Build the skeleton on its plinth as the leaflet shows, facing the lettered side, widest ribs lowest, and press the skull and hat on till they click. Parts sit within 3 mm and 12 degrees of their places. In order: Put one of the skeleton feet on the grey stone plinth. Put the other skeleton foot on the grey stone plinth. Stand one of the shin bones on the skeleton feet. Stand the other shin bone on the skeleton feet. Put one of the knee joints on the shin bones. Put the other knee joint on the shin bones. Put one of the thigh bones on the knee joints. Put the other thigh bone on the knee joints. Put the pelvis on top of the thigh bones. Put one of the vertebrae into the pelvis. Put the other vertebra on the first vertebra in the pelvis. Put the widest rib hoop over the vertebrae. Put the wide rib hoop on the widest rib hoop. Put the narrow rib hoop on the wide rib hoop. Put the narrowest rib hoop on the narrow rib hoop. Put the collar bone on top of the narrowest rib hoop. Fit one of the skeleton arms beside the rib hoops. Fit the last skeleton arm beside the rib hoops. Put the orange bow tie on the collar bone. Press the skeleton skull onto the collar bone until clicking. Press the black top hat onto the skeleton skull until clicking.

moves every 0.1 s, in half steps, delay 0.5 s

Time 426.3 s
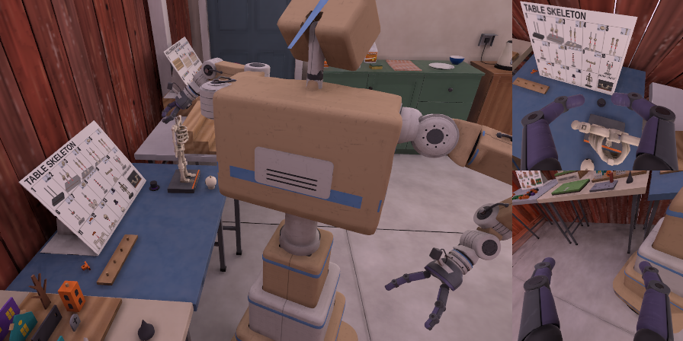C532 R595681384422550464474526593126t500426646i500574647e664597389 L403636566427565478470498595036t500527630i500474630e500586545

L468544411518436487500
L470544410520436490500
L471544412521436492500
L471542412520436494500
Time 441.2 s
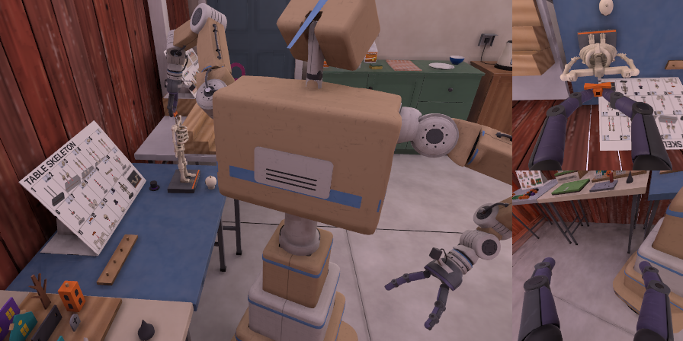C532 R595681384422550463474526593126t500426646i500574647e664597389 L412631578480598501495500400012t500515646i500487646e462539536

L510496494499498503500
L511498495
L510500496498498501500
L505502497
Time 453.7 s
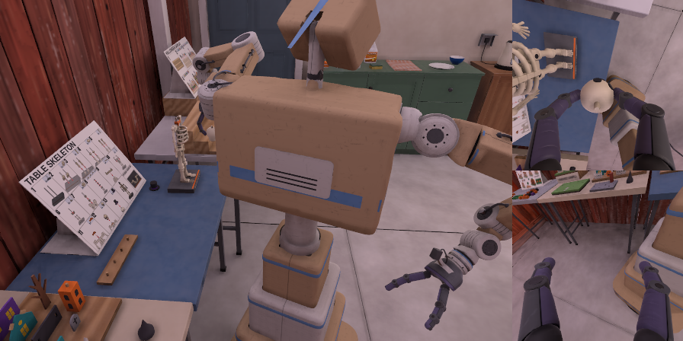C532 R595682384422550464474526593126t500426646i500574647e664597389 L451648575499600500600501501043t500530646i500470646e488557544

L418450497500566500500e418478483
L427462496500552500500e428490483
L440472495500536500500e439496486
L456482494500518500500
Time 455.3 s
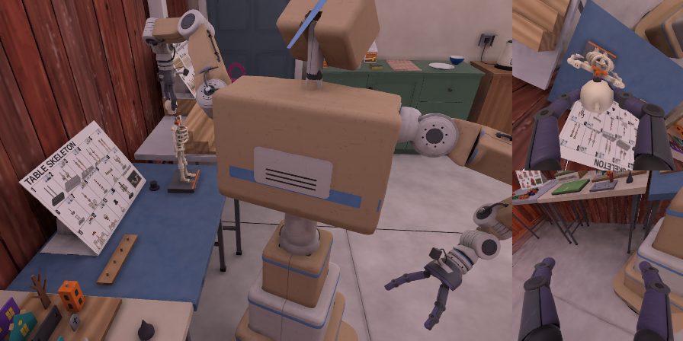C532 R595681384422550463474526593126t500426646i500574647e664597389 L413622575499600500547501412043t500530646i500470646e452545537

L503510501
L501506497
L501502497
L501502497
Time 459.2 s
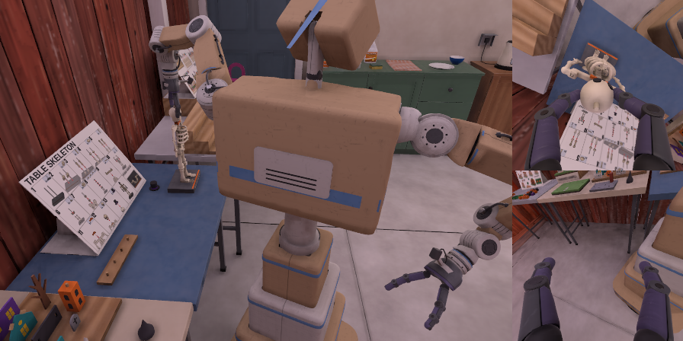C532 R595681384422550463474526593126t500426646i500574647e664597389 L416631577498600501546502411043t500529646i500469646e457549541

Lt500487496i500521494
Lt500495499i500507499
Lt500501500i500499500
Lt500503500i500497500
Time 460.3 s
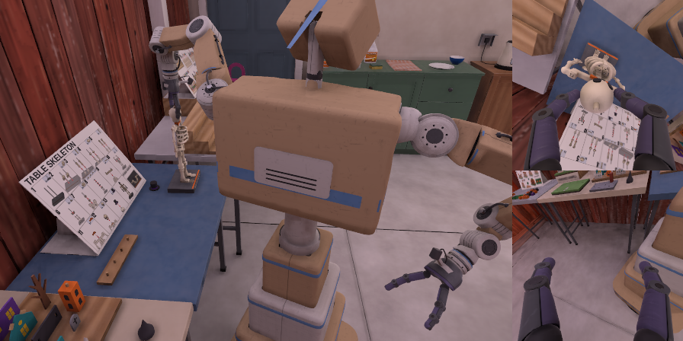C532 R595681384422550463474526593126t500426646i500574647e664597389 L416631577498600501546502411051t500534646i500466647e457550541

L463494478500480500500
L455492474500460500500
L450488470501442502500
L447486467499430503500e464480476
L451484467498424501500
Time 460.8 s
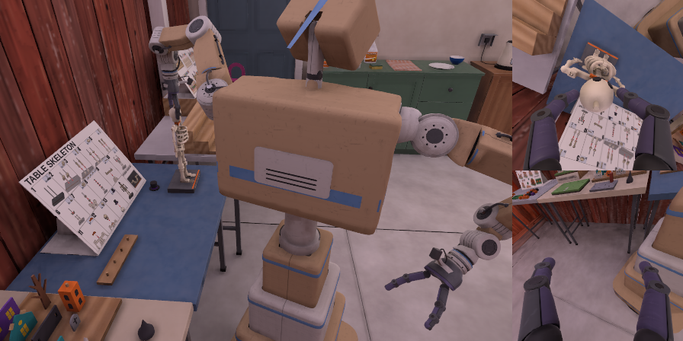C532 R595681384422550463474526593126t500426646i500574647e664597389 L415631576498600501546502411057t500537646i500463647e456550541

L458482467500422500500
L464486468498424501500
L468494471498424501500
L471506476498422501500
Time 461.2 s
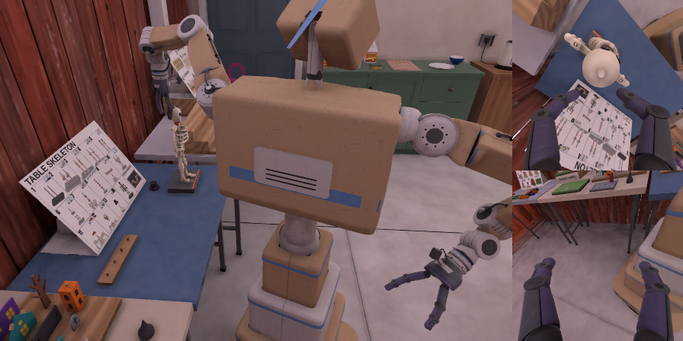C532 R595681384422550463474526593126t500426646i500574647e664597389 L406630571497600500568502427057t500537646i500463647e450548538

L475516483498424501500
L481528488496422500500
L486538492494422499500
L488546496496422498500
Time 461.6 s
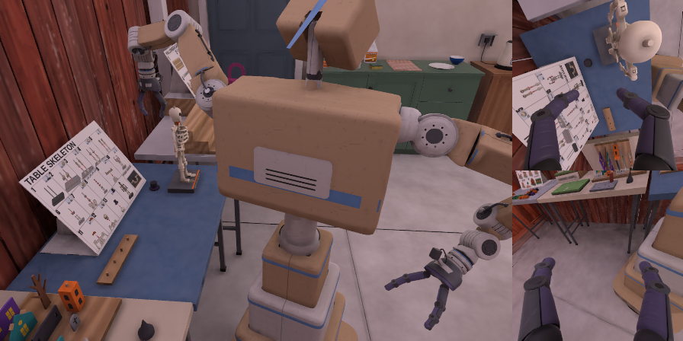C532 R595681384422550463474526593126t500426646i500574647e664597389 L396627564498600498597501477057t500537646i500463647e442544532

L490548499496424498500
L493554500495422496500
L494556501497424495500
L492558503497424492500
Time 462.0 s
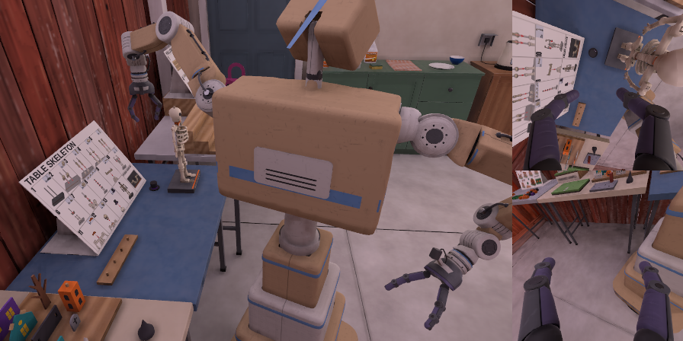C532 R595681384422550463474526593126t500426646i500574647e664597389 L391631561500600495594502535057t500537646i500463647e436545529

L492560503499424491500
L492564503499422491500
L494564501500426488500
L492566503504426488500
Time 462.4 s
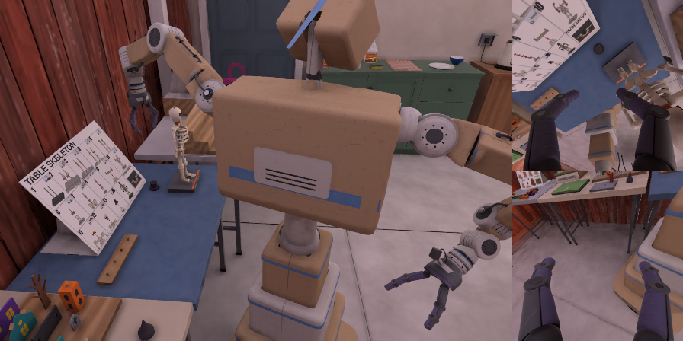C532 R595681384422550464474526593126t500426646i500574647e664597389 L388642561507599493558502582057t500537646i500463647e428552527

L491568501506424487500
L492568503509424487500
L493568504511424488500
L493570504513424490500
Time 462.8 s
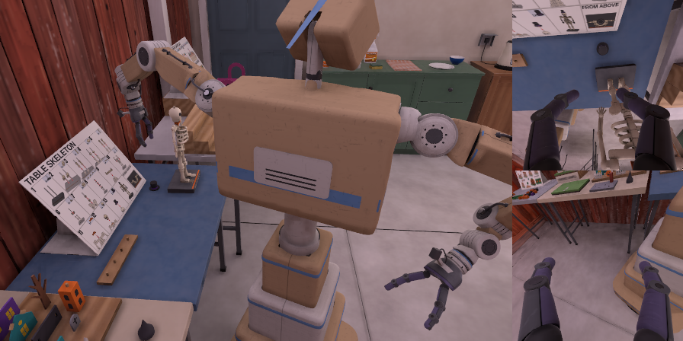C532 R595681384422550464474526593126t500426646i500574647e664597389 L386657562517598498502502600057t500537646i500463647e418564524

L494574506514426492500
L496578505515424493500
L496574505516426495500
L496566505517430497500
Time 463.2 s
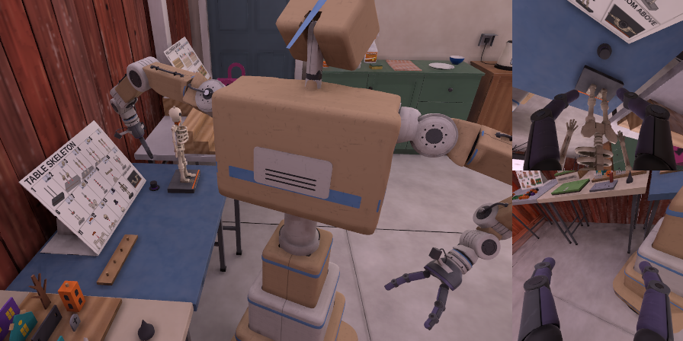C532 R595681384422550463474526593126t500426646i500574647e664597389 L384672563525596513447502585057t500537646i500463647e411576517

L498552504514440500500
L498538501511452503500
L500520500508466502500
L502510499506478501500
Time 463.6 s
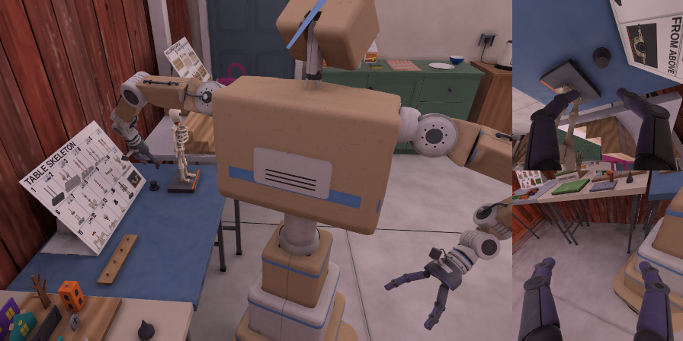C532 R595681384422550464474526593126t500426646i500574647e664597389 L383691565516592537407502535057t500537646i500463647e406589509

L502504499504486502500
L502502499501492502500
L501500497501496502500
L501500497
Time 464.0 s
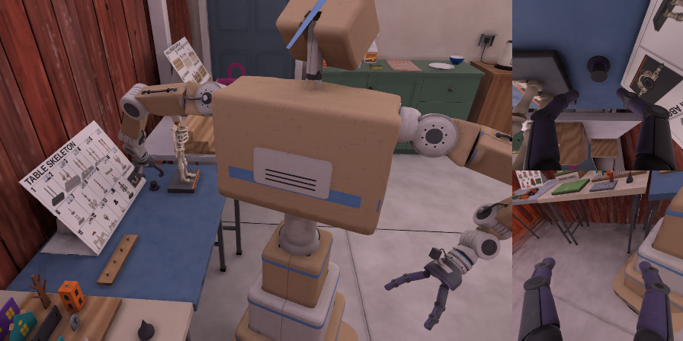C532 R595681384422550463474526593126t500426646i500574647e664597389 L381701566500588548400502498057t500537646i500463647e406594507

hold
hold
hold
hold
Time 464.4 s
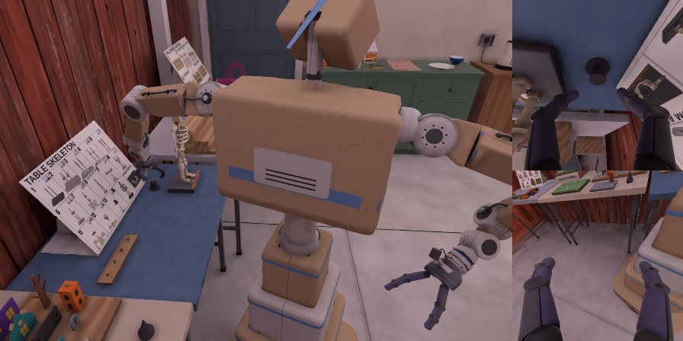C532 R595681384422550463474526593126t500426646i500574647e664597389 L382703566493586550401501485057t500537646i500463647e406595506

L500496500
L503496501
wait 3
L499510498500498500500t500495500i500505500
L497524499
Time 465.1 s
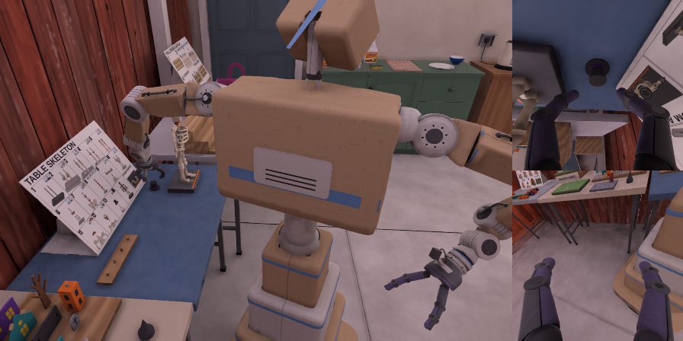C532 R595681384422550463474526593126t500426646i500574647e664597389 L381704566493586550401501484057t500537646i500463647e406596506

L500530500500498500500i500505500
L502530499t500496499i500507499
L501526497t500499500i500501500
L501518497
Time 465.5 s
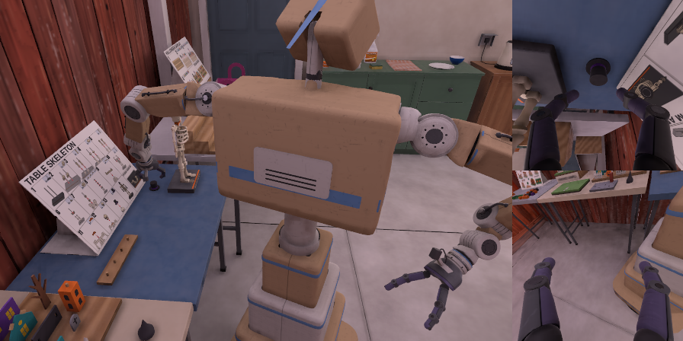C532 R595681384422550463474526593126t500426646i500574647e664597389 L382704566493586550401501484057t500537646i500463647e406596506

L502510499
L500506500i500499500
hold
hold
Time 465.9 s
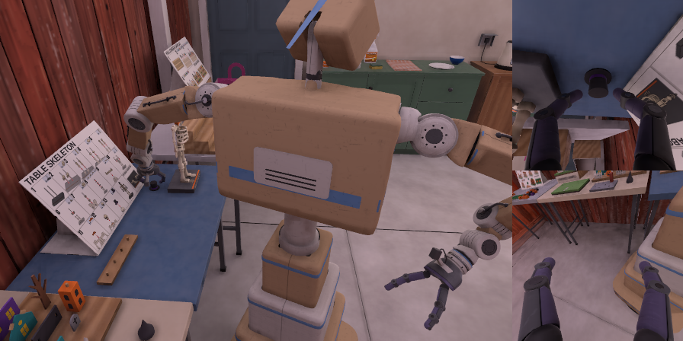C532 R595681384422550463474526593126t500426646i500574647e664597389 L382711566492586550401501483044t500531645i500470646e407604504

hold
L498496497t500495500i500505500
L498494497
Lt500495500i500505500
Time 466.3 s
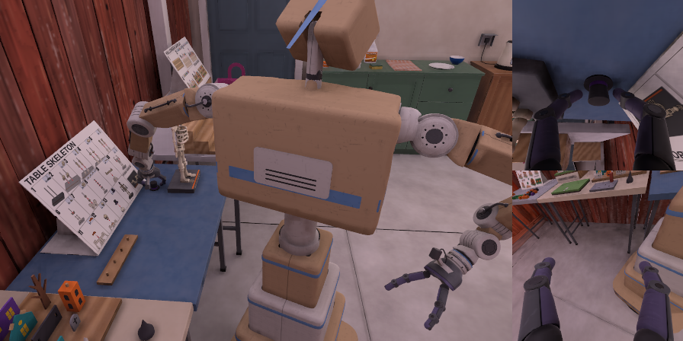C532 R595681384422550463474526593126t500426646i500574647e664597389 L382714566492586550401501483046t500532646i500469647e409608504

Lt500495500i500505500
Lt500495500i500505500
Lt500495500i500505500
Lt500495500i500505500
Lt500501500i500501500
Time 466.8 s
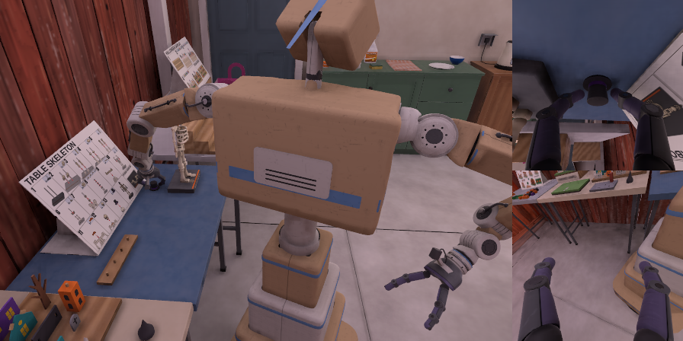C532 R595681384422550463474526593126t500426646i500574647e664597389 L381713566492586550401501483038t500527646i500473646e408608504

Lt500494498i500509497
L499498498t500488495i500519493
Lt500482493i500525490
hold
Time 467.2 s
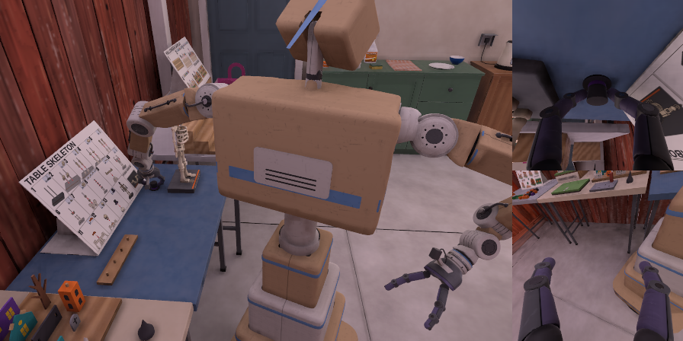C532 R595681384422550463474526593126t500426646i500574647e664597389 L381713566492586550401501483027t500522646i500477647e408608504

L502494499i500524490
L499486498
L499476498
L502464499
L503448501
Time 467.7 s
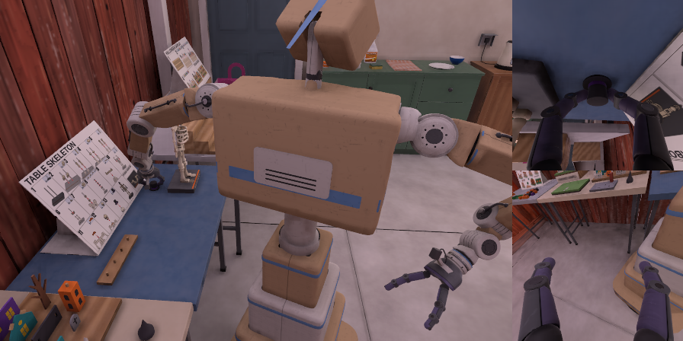C532 R595681384422550463474526593126t500426646i500574647e664597389 L381714566492586550401501483024t500520645i500480646e409608504

L503436501500502500500
L507424500
L510414501500504500500
L510406501502506499500e519404535
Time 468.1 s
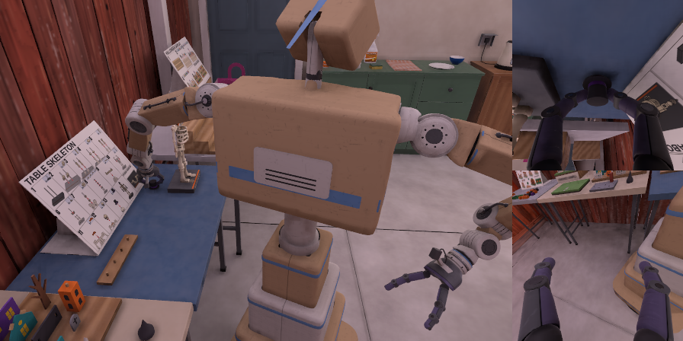C532 R595681384422550463474526593126t500426646i500574647e664597389 L381711566492586550401501483024t500520645i500480646e408605504

L510398501501506497500e528402534
L510394501499508498500e539406537
L513394501499508498500
L512396504502508499500
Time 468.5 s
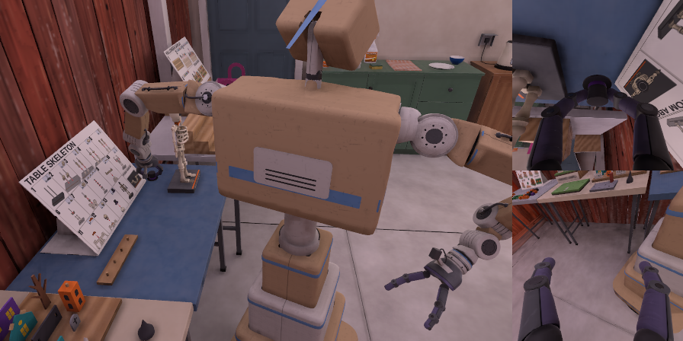C532 R595681384422550463474526593126t500426646i500574647e664597389 L382698566492586550401500484024t500520645i500480646e406589509

L513394506502508499500e547426518
L514394503499510498500
L514396503499510498500e546438506
L515396505502508499500e547444504
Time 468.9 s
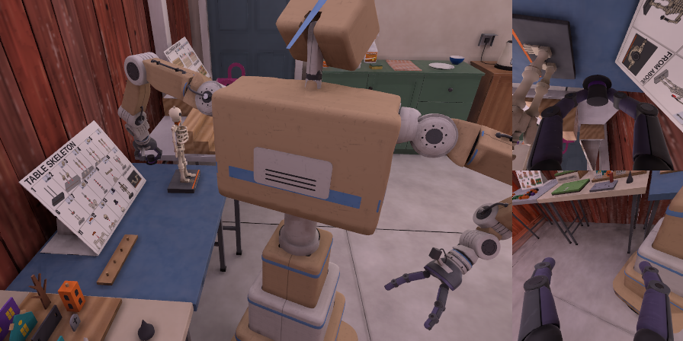C532 R595681384422550463474526593126t500426646i500574647e664597389 L384677566494586550401500488024t500520645i500480646e412567518

L518396506500510500500e546446497
L519398504500510500500e546452497
L524398508501510497500e545454493
L532398513501512497500
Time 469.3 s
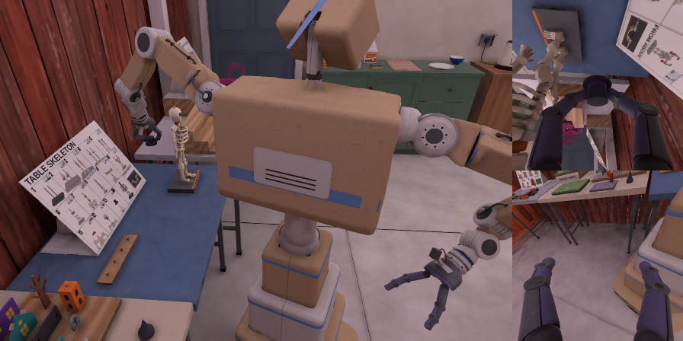C532 R595681384422550463474526593126t500426646i500574647e664597389 L387654568497586550400500494024t500520645i500480646e423550521

L539404518500512500500
L549416521500512500500
L561440523499512498500
L565466521499512498500
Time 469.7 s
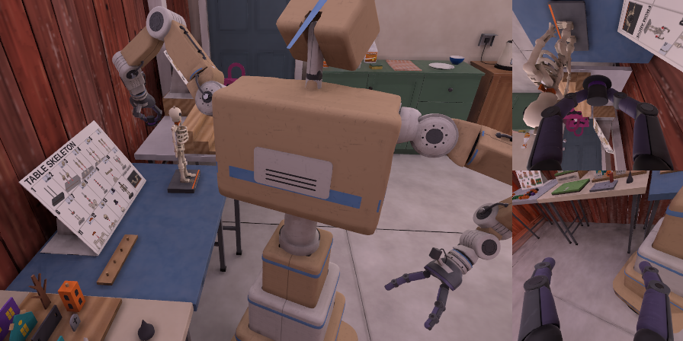C532 R595681384422550463473526593126t500426646i500574647e664597389 L391632569500586551400500500024t500520645i500480646e434538522

L555488513500512500500
L543502504500510500500
L524512497501508497500
L510514496501506497500
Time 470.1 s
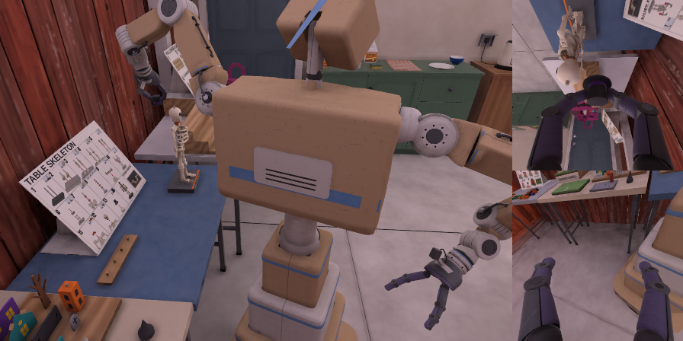C532 R595681384422550463474526593126t500426646i500574647e664597389 L400612573505586550400500508024t500520645i500480646e444529519

L501512497
L499508498
hold
hold
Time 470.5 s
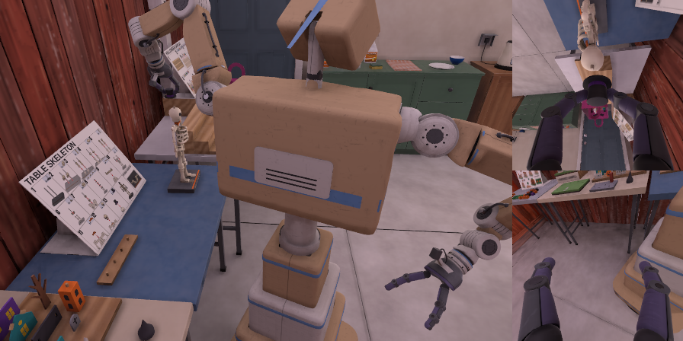C532 R595681384422550463473526593126t500426646i500574647e664597389 L413609577508587549401500516024t500520645i500480646e453526520

hold
hold
hold
L498498497
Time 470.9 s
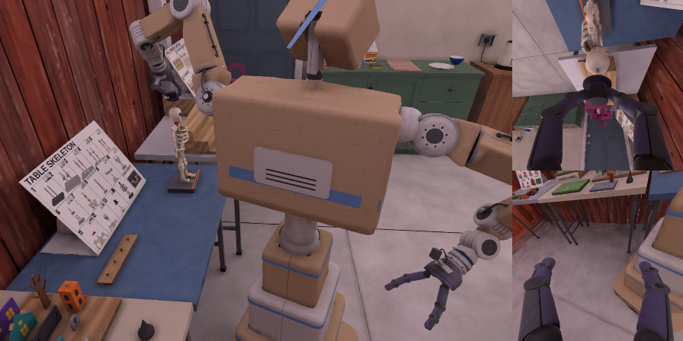C532 R595681384422550463474526593126t500426646i500574647e664597389 L414612577511586549402502519024t500520645i500480646e452527521

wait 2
L499498498
hold
L499500498
L499508498
L500518500501500502500
L500518500
L499514498
L501510497
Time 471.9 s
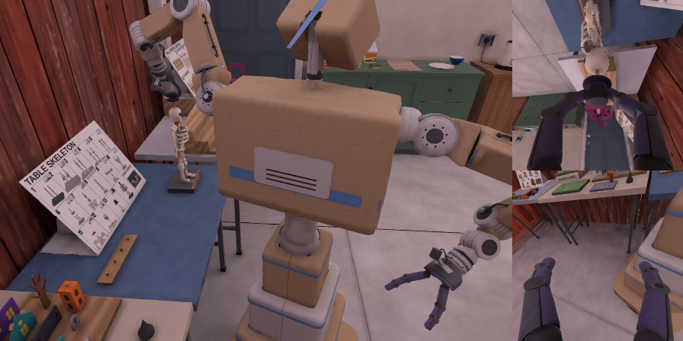C532 R595681384422550463474526593126t500426646i500574647e664597389 L414612576511586549402502519024t500520645i500480646e452527521

L499508498
L499504498
L499502498
L501502497
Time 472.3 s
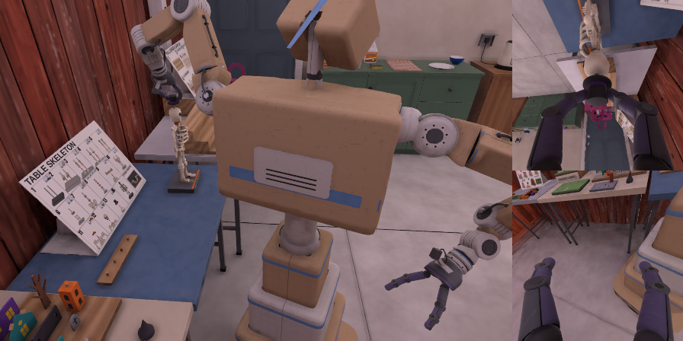C532 R595681384422550463474526593126t500426646i500574647e664597389 L414616577510586550402501519024t500520645i500480646e451529523

L501502497
L499504498
L498506497
L498504497
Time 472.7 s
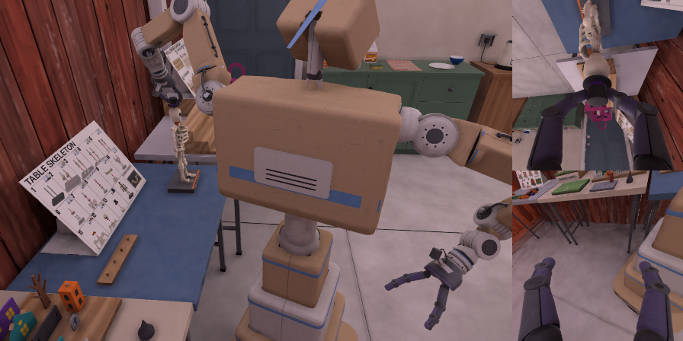C532 R595681384422550463474526593126t500426646i500574647e664597389 L414618577510586550402501519024t500520645i500480646e451529524

L499502498
hold
hold
hold
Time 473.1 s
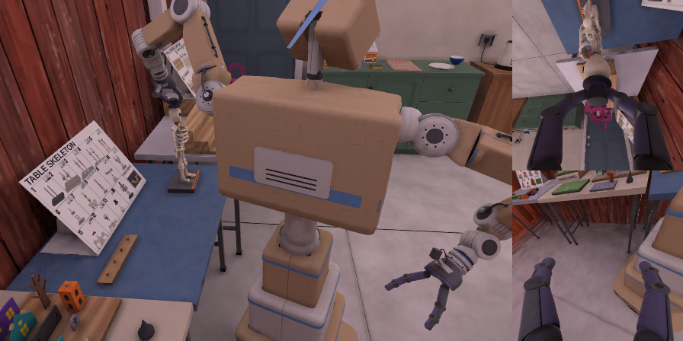C532 R595681384422550463474526593126t500426646i500574647e664597389 L414619577510586550402501519024t500520645i500480646e451530524

L498506497
L498512497499500498500
hold
L501504497
hold
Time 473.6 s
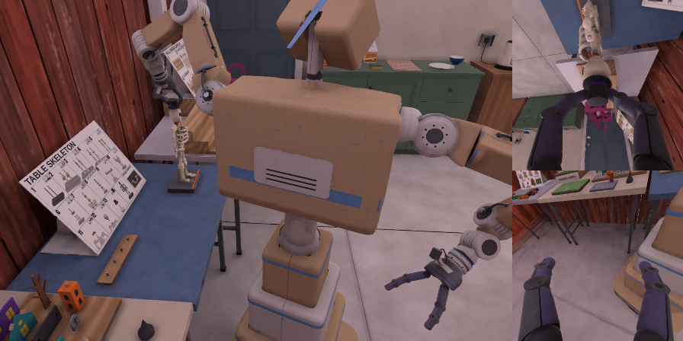C532 R595681384422550463474526593126t500426646i500574647e664597389 L414620577510586550402501519024t500520645i500480646e450530524

hold
L497500499
L497496499
L499492498
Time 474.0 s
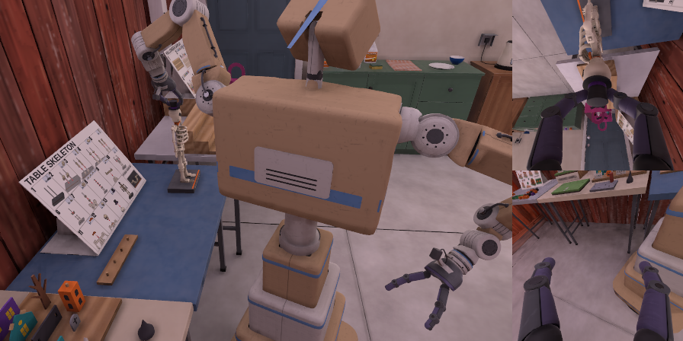C532 R595681384422550463474526593126t500426646i500574647e664597389 L414621577511586549402501519023t500520645i500480646e450531525

L498488497
hold
L501492497
hold
